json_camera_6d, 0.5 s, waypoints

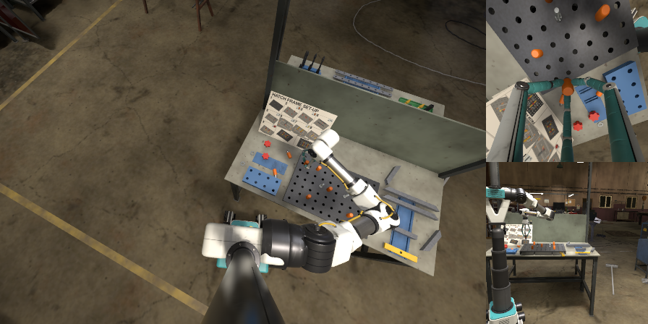R 375 6 1129, 0 36 93, -100 9 -4, 17, tips 0 -14 199, 13 9 199, -14 9 199. Base. Camera 2039, -1 -36 -93
{"arm": {"position": [0.375, 0.006, 1.129], "rotation": [0.099, 0.928, -0.358, -0.995, 0.092, -0.037], "gripper": 0.017, "thumb": [0.000, -0.014, 0.199], "index": [0.013, 0.009, 0.199], "middle": [-0.014, 0.009, 0.199]}, "base": [0.000, 0.000, 0.000]}

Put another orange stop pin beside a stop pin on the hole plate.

{"arm": {"position": [0.543, 0.123, 1.089], "rotation": [0.082, 0.928, -0.363, -0.996, 0.068, -0.051], "gripper": 0.027, "thumb": [0.000, 0.012, 0.189], "index": [-0.020, -0.012, 0.181], "middle": [0.021, -0.012, 0.180]}, "base": [0.000, 0.000, 0.000]}
